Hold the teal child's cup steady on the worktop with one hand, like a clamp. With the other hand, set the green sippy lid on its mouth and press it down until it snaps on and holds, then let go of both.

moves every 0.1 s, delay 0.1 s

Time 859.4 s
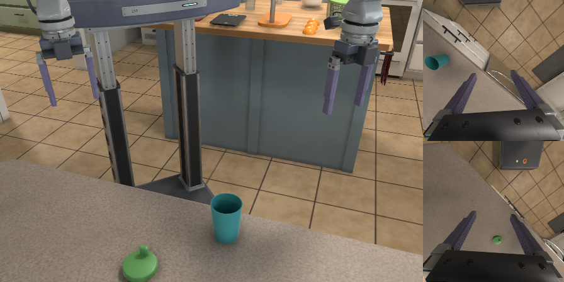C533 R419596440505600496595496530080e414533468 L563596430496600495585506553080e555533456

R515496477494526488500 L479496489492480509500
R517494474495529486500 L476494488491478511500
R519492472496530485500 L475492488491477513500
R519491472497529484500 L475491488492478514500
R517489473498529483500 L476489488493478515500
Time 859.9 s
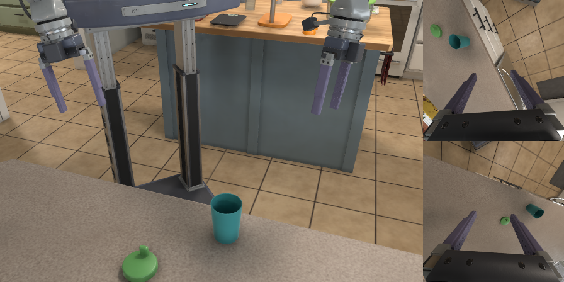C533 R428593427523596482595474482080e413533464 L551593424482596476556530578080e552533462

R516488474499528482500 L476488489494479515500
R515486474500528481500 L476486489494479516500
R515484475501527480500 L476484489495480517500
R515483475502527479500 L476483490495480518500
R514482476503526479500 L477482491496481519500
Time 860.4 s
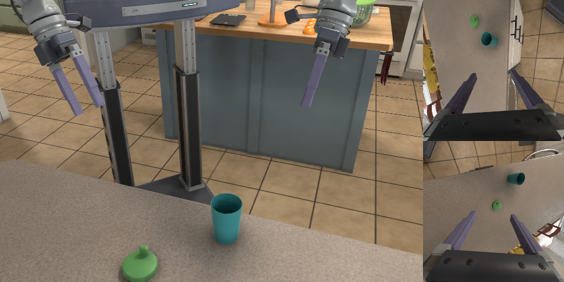C533 R435587415540586469566449444080e410533460 L540587418470586460517547587080e549533466

R514481476504525478500 L478481492497481519500
R513479477505524477500 L479480493497482520500
R513478477506523476500 L479478494498483521500
R511477478506522476500 L480476495498484522500
R510476480507520476500 L481476496499485522500
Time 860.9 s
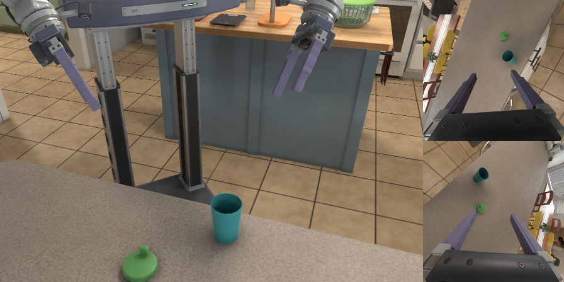C533 R443577401556569455508441419080e408533455 L528577414457569443468548582080e545533473

R508474481508520474500 L481475496499485523500
R507473480509518473500 L482474496499486523500
R506473481510517473500 L483473497500487523500
R506472481511516472500 L484472499500488525500
R505473484510514474500 L485472500501490524500
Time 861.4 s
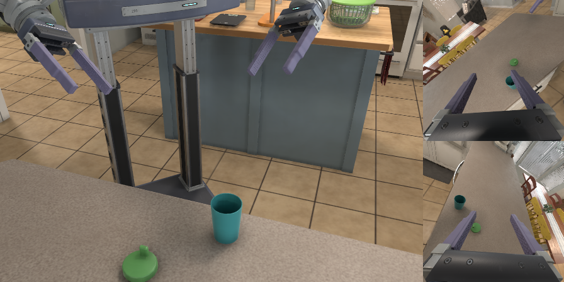C533 R447564391568549445457466416080e405533451 L519564412448549430433526569080e541533478

R503475488509511476500 L487475501501492521500
R502477491508509480500 L490478501500493518500
R501481493506507483500 L492482501500495514500
R501485494505505487500 L494485501500496511500
R500489496504503491500 L496489502500498508500
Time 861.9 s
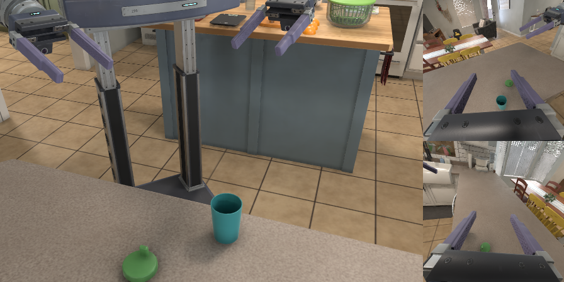C533 R448555386573534440438494421080e404533449 L514555412444534425421505561080e539533482

R500493498502501495500 L498493502500499505500
hold
hold
L501499501500500500500
hold
hold
R501498501
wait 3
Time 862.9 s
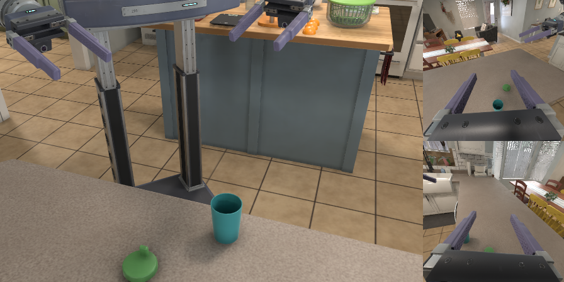C533 R448553385574531440437500422080e403533448 L513553412443531424420500560080e539533483

R500500501 L500500501
R500502501e501503501 L500502501e500503500
R501505501e501507501 L500506501e500507500
R501510501e501512501 L500510500e500512500
R500513501e500515501 L500514500e500515500
R500516501e500518501 L500517501e500518500
R500519501e500520501 L500520501e500520500
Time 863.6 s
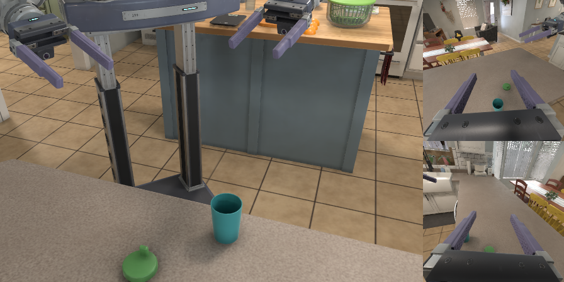C533 R448557385574531440437500422080e403537448 L513557412443531424420500560080e539537482

R500523501e501522500 L500523501e500522500
R500526500e501523500 L500526501e500523499
R500527500e501523500 L500527501e500523499
R501527501e501523500 L500528501e500523499
R501526501e501523501 L501526500e500523499
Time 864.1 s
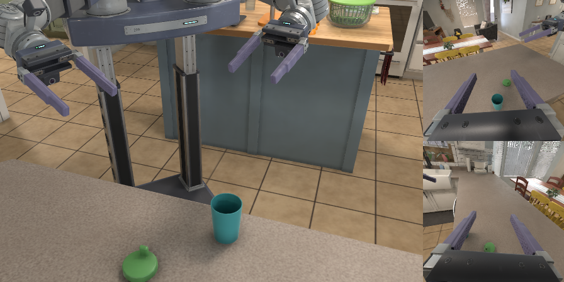C533 R448571385573532440437500422080e403551448 L513571412443532424420500560080e538551482

R500524501e501523501 L501524500e500523499
R500525501e500523501 L500525501e500523500
R500524501e500523501 L500525501e500523500
R500524501e500523500 L500525501e500523500
R500524501e500523500 L501524501e500523500
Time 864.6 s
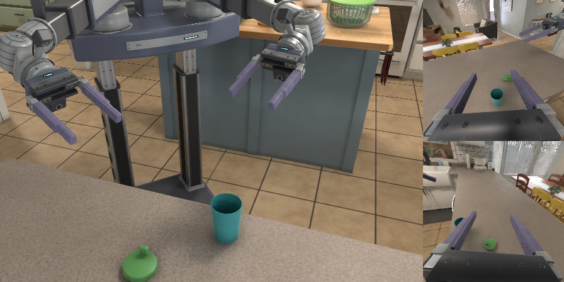C533 R448583385573533440437500422080e403564448 L513583412443533424420500560080e538564482

R500524501e500523500 L500524501e500523500
R500524500e501523500 L500525501e500523500
R500524500e501523500 L500525500e500523499
R500525501e501523500 L500526500e500523499
R500526501e501524501 L500526501e500524499
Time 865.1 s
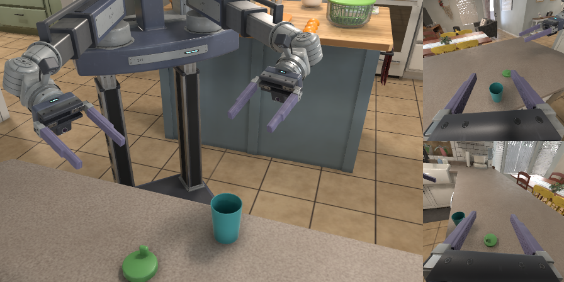C533 R448596385573532440437500422080e403576448 L513596412443533424420500560080e538576482

R500525501e501523500 L500525501e500523500
R501523501e501523500 L501524501e501523500
R501524501e501523501 L501524501e501523500
R500524500e501523500 L500524501e500523500
R500525500e500523500 L500525501e500523499
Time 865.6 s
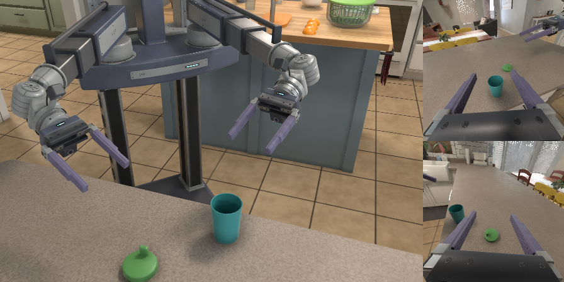C533 R448608385573533440437500422080e403589448 L513608412443533424420500560080e538589482

R500525501e500523500 L500525500e500523499
R500524501e501523501 L500525500e500523499
R500524501e500523501 L500524501e500523500
R500525500e500523500 L500525501e500523500
R500524501e501523500 L501525501e500523500
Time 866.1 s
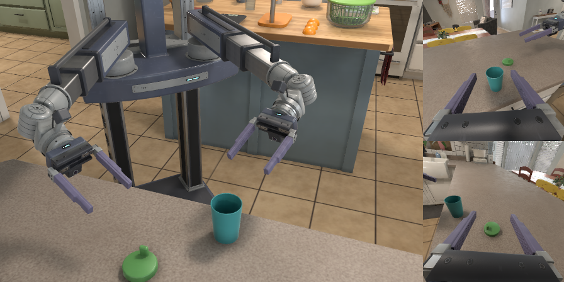C533 R448621385573533440437500422080e403601448 L513621412443532424420500560080e538601482

R500524501e501523501 L500525500e500523499
R500524501e501523501 L500524501e500523500
R500525500e501523500 L500525501e500523499
R500525500e501523500 L501525501e500523500
R500524501e501523500 L500525500e500523499
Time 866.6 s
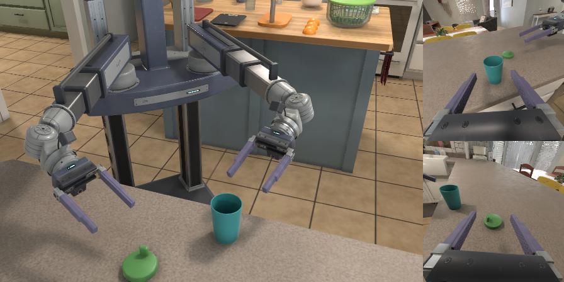C533 R448632385573533440437500422080e403611448 L513632412443532424420500560080e538611482

R501524501e501523501 L500525500e500523499
R500524501e501523501 L500524501e500523500
R500522500e500523500 L500522501e501523500
R500519500e499523501 L500519501e501523501
R500515501e500519501 L500515500e501519500
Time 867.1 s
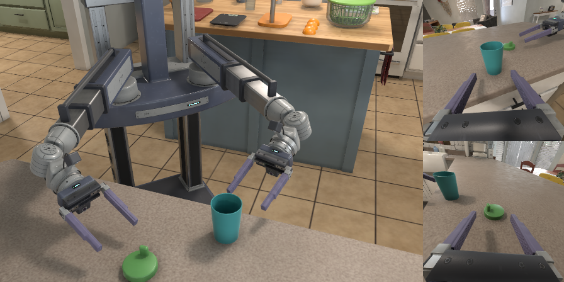C533 R448645385574532440437500422080e403626448 L513645412443532424420500560080e538626482

R500510501e500513501 L501511500e501513500
R500505501e500508501 L500506501e500508500
R500502500e500504500 L500503501e500504500
hold
hold
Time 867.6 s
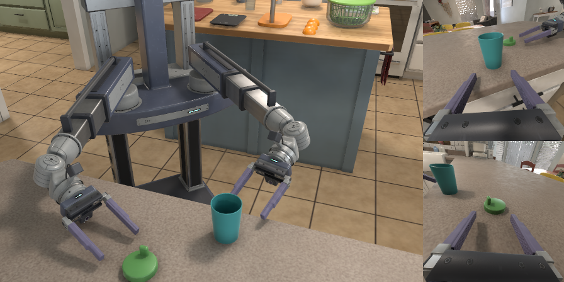C533 R448650385574531440437500422080e403630448 L513650412443531424420500560080e539630482

R501499500
R506501496
R511503490501500501500
R515505485502500502500
R518505482502501502500
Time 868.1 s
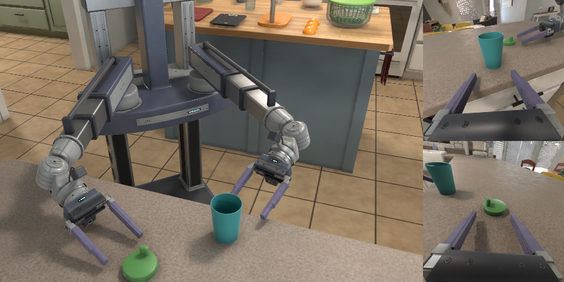C533 R451651382573533441437500422080e406630444 L513650412443531424420500560080e539630482

R520504482501500502500
R520503483501500501500
R516501487
R512500491
R506500496
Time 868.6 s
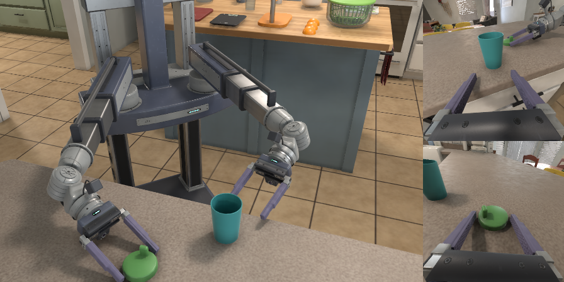C533 R460653374572536441437500423080e414630436 L513650412443531424420500560080e538630482

R502500499500500500500
hold
R500499501499500500460
R500499501499500500460
R500499501500500500460
R500499500
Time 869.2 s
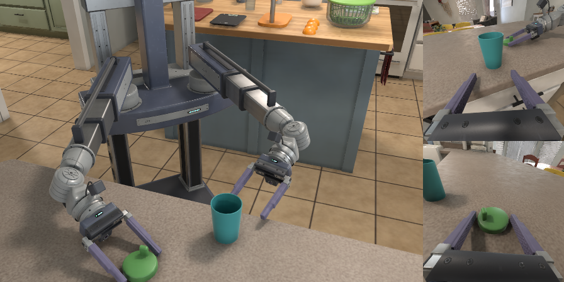C533 R461653373572536441437500423075e415630435 L513650412443531424420500560080e539630482

R500499500500500500460
R500499500500500500490
R500499501500500500490
R500499501499500500490
hold
hold
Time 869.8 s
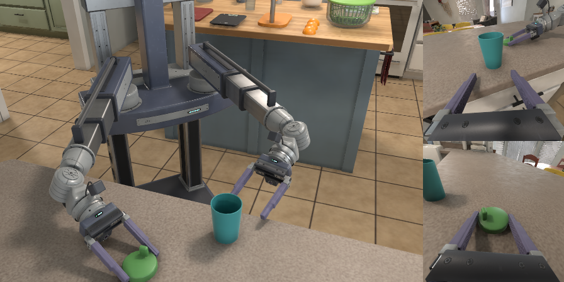C533 R461653373572536441437500423067e415630435 L513650412443531424420500560080e539630482

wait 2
R501497501 L500497501
R501491501e500493500 L500491501e500493500
R500482501e500484500 L501483501e500484500
R500474500e499478500 L500474500e501478500
R500469500e499476500 L500469500e501476500
R500470501e499477501 L500470501e501477501
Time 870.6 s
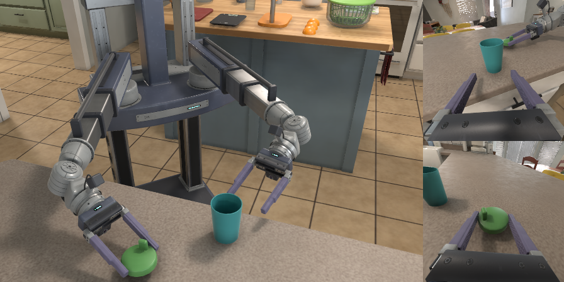C533 R461646373572535441437500423067e415622436 L513642412443530424420500560080e539622483

R500471501e499477501 L500471501e501477501
R500473501e499477500 L500473501e500477500
R500474500e500477499 L500474500e500477500
R500478501e500477499 L500478501e500477499
R500485501e501482499 L500485501e500482499
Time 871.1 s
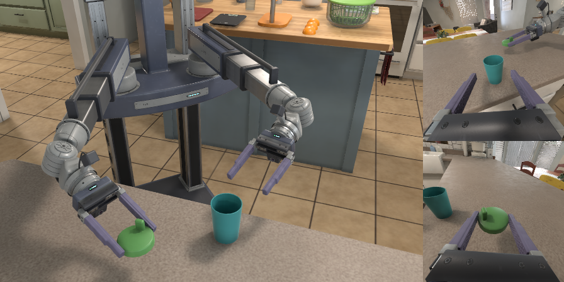C533 R461633373573535441437500423067e415609436 L513630412443530424420500560080e539609483

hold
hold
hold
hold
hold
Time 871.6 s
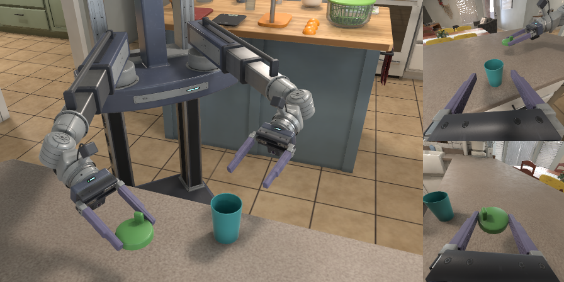C533 R461630373572536441437500423067e415608436 L513627412443531424420500560080e539608483

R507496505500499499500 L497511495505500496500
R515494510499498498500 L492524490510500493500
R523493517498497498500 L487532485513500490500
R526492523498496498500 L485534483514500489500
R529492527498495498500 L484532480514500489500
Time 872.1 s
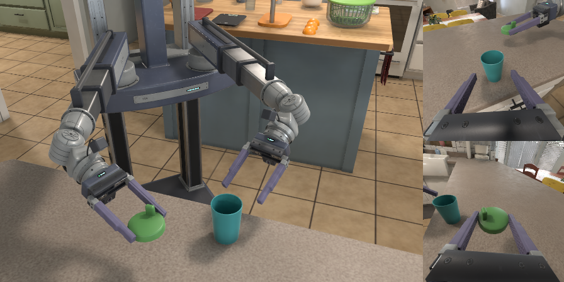C533 R469628380575533443440500420067e420608440 L509639406448550431420500560080e533608473

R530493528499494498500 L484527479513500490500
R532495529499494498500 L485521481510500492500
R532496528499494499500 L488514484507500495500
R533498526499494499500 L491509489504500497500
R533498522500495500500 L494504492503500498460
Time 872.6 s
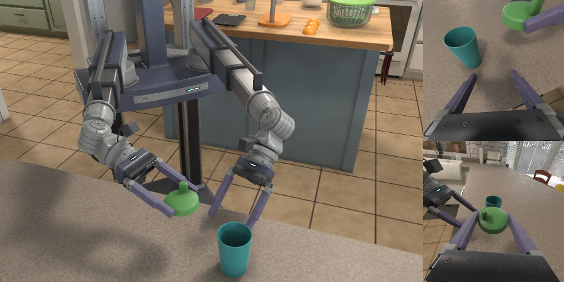C533 R483627393581530450447500415067e428608448 L502649397454565440420500560080e525608460

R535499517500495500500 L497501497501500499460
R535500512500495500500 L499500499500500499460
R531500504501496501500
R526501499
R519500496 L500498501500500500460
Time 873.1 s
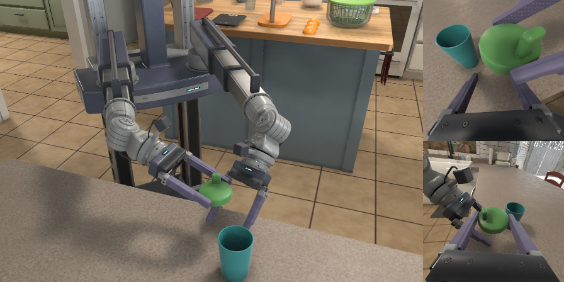C533 R501627398585531456454500411067e442608450 L501650396456567441420500560064e523608457

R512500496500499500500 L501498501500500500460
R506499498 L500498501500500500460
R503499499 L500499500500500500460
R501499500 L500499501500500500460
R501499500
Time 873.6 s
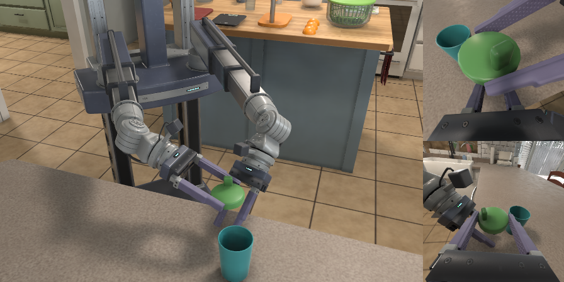C533 R505628397585531457455500411067e445608448 L501650396456567441420500560022e523608457

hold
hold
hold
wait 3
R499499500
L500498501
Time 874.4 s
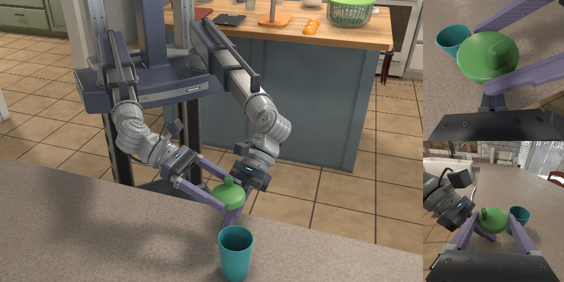C533 R505628397585531457455500411067e445608448 L501650396456567441420500560000e523608457

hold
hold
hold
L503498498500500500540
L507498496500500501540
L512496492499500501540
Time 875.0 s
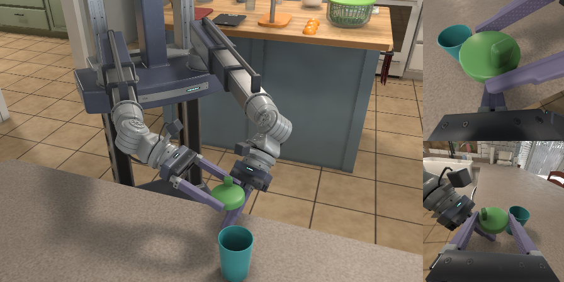C533 R505628397585531457455500411067e445608448 L502650395455567440420500560000e523608457

L514495490498500501540
L516494488497500502540
L516493489497500502540
L517491489497500503540
L516491489496500503540
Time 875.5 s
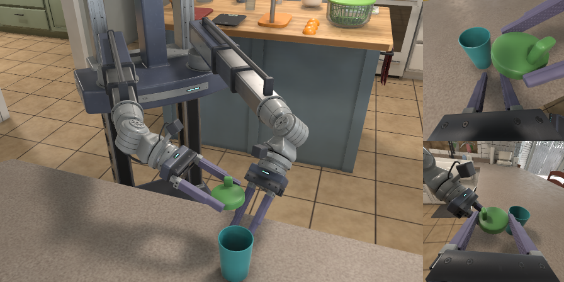C533 R505628397585531457455500411067e445608448 L510647390453563438420500560033e531608453

L512492491497500502540
R500499501500500500500 L508494494498500501534
L504495497499500501500
hold
hold
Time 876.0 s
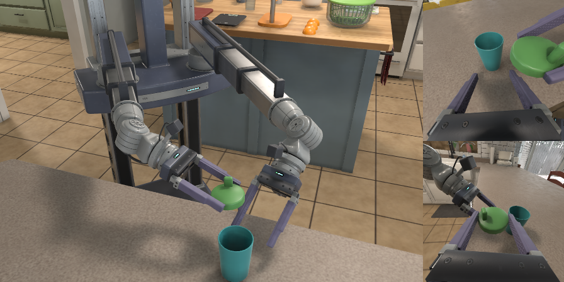C533 R505628397585531457455500411067e445608448 L515645386451559436420500560080e537608450

L500498501
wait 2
R495498492
R491497484 L500499499
R489497478 L496502494501500498500
R489497477499500500500 L492506488503500497500
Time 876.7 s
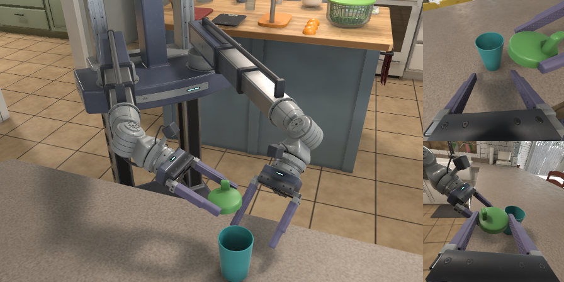C533 R502627391585531457455500411067e442608442 L514645385452560436420500560080e536608449

R491497478 L489508483504500497500
R494498480500500499500 L487508480504499497500
R498498481 L484506479503500498500
R501498483 L484505481503500498500
R506499484 L487503484
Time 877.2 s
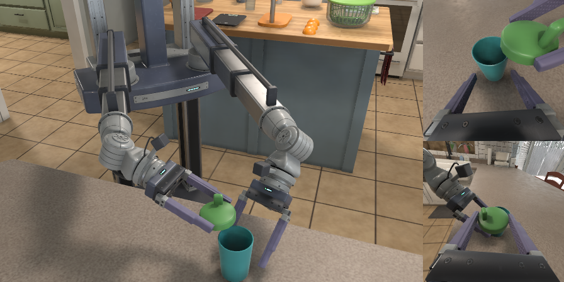C533 R500627380585530457455501411067e441607432 L507649375455566440420500560080e529607437

R511499484 L491501489500500499460
R516500486 L496499495500500500460
R518500488500500501500 L498499499500500500460
R515499492 L500498501500500500460
R510499495 L500498502500500500460
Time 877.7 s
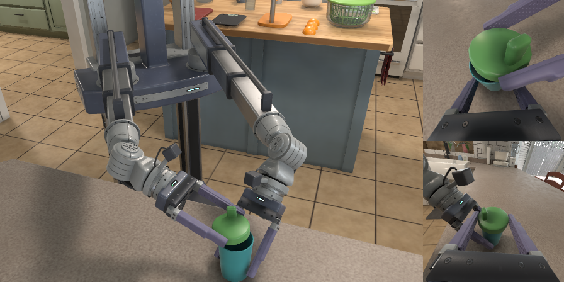C533 R507627374585531457455500411067e446608425 L505650372455567441420500560060e527608433

R505499498 L500498501500500500490
R503498500 L500498501500500500490
L500498501500500500490
hold
hold
hold
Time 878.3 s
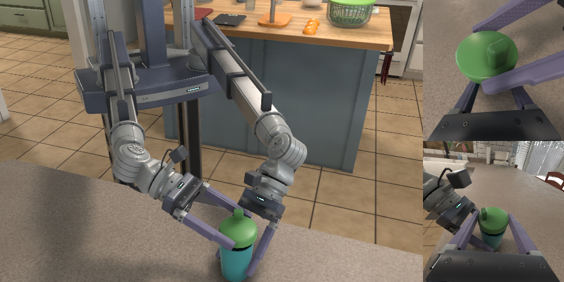C533 R509628373585531457455500411067e449608424 L505650372455567441420500560058e527608433

hold
hold
hold
R500499500
hold
R500498501
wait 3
R499500501500500501500
R498502501501500502500
R498504502501500502500
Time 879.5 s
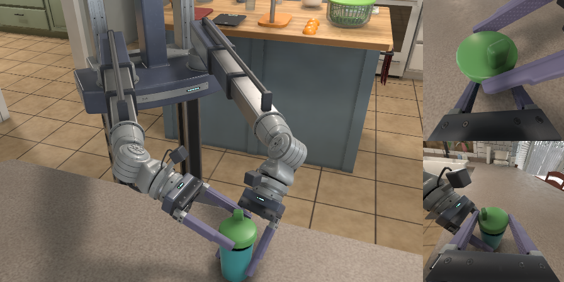C533 R509628372585532457455500411067e449608423 L505650372455567441420500560058e527608433

R499504502501500503500
R500504502501500503500
R500504501
R500503501501500502500
R500504501501500502500
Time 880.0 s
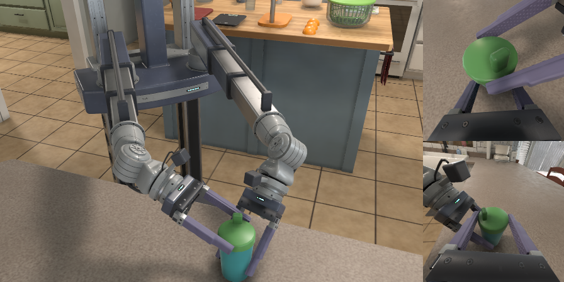C533 R508630373583536458455500411067e449608423 L505650372455567441420500560058e527608433

R500504501501500502500
R500504501501500503500
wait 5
R500502501500500502500
R499499501500500501500
R500498501500500500500
R500498500
R500497500500500500500
hold
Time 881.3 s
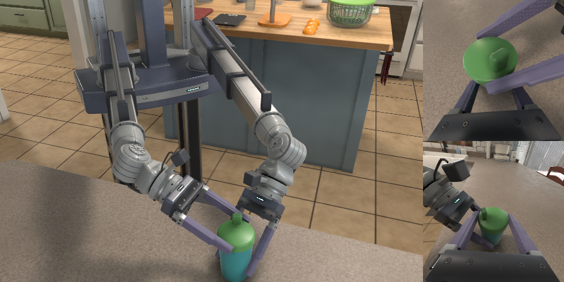C533 R508630372583536458455500411067e449608423 L505650372455567441420500560058e527608433

hold
hold
hold
R500497501500500500514 L501498502500500500522
hold
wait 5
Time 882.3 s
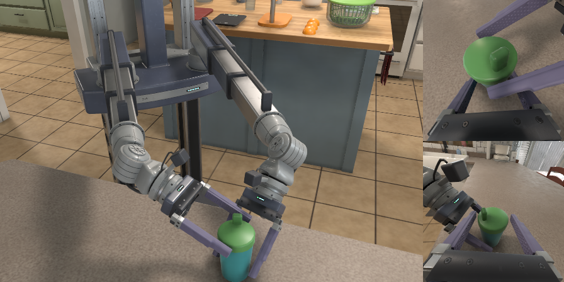C533 R508630372584535458455500411080e449608423 L505650372455567441420500560080e527608434

hold
R497498503500500500500 L502498504
R491497505 L506497509499500500500
R483496510499500499500 L512495516499500501500
R475495515 L517493523498500502500
R470495518499500499500 L521491528497500502500
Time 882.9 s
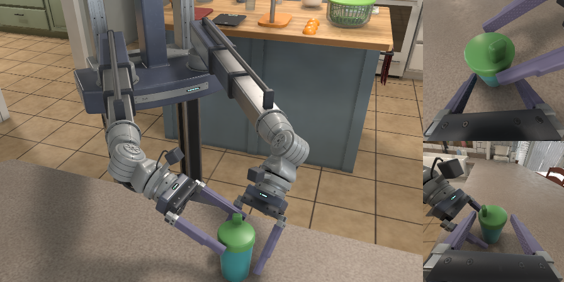C533 R503630375584534458455500411080e443608427 L508649376455566440420500560080e531608440

R469495518499500499500 L521489530495500503500
R469494518499500498500 L522487529494500504500
R470495517499500498500 L521485528494500505500
R475495514 L519485523494500505500
R482496510499500499500 L513488517495500504500
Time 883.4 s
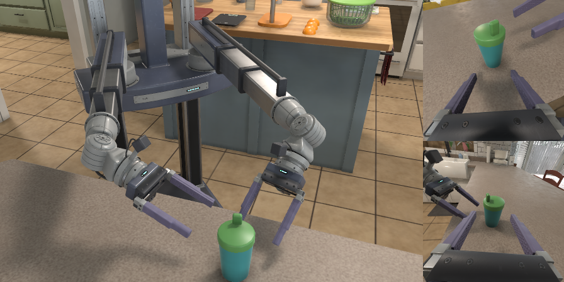C533 R487628383585531457455500411080e429608436 L519644391451557434420500560080e542608457

R490497506 L507492509
L503496504
R499499501
L500498501500500500500
hold
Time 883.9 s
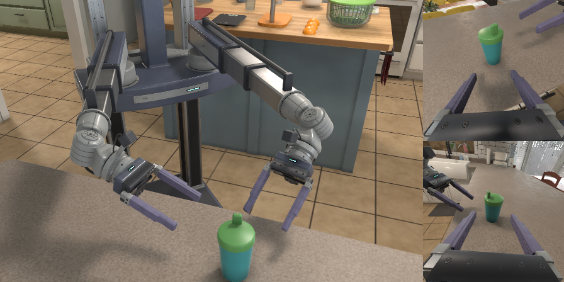C533 R484627385585530457455500411080e427608437 L522641394449553432420500560080e544608460

hold
hold
R501498501
hold
hold
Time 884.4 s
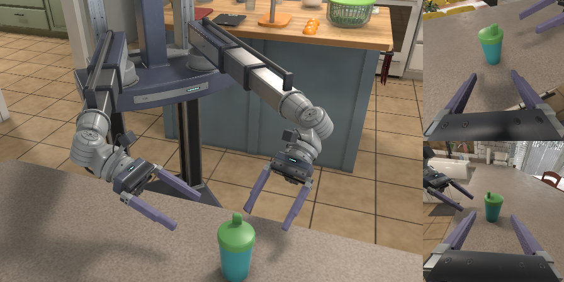C533 R484627385585530457455500411080e427608437 L522641394449553432420500560080e544608460

hold
hold
hold
hold
hold
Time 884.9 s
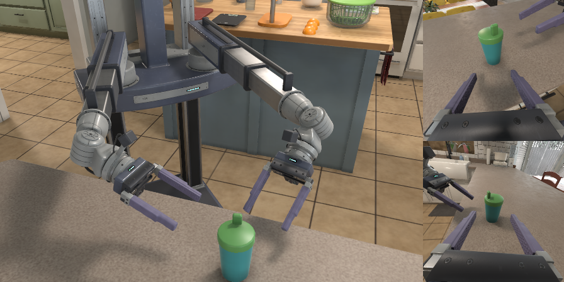C533 R484627385585530457455500411080e427608437 L522641394449553432420500560080e544608460

done
